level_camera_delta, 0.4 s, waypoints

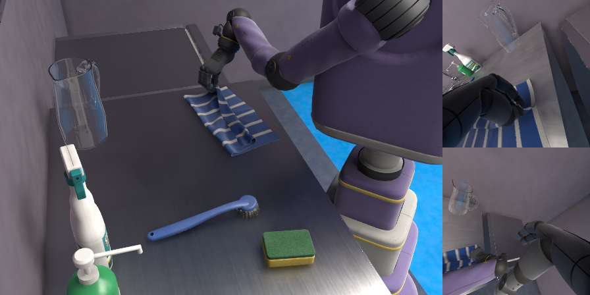R 78 322 1165, 0 100 0, -87 0 49, 83, tips 17 -11 104, 26 92 107, 7 92 107. L -27 704 1177, 0 100 0, 67 0 75, 0, tips 16 -36 104, 26 -46 106, 7 -46 106. Camera 743, 0 62 78, 100 0 0

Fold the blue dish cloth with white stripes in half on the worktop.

R500500499500500499500 L488500494500501500500t505471484i500521487m500511493
